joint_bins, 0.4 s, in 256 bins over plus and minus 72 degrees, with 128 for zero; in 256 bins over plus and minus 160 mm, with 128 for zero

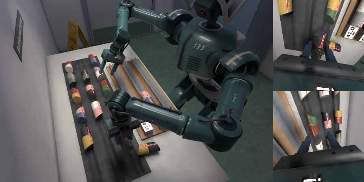R joints 103 54 -101 124 -111 76 -18, 470 -196 111, 48 1 -88, 88 1 48, 56. L joints 94 40 -89 85 94 -94 -45, 522 217 105, -2 0 -100, -100 0 2, 41. Torso joints 304. Base. Camera 623 591 732, -27 -66 -70, -92 39 -1

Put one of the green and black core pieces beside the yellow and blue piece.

128 128 128 128 128 128 128 130 126 132 132 160 137 124 156 73 128 128 128 128
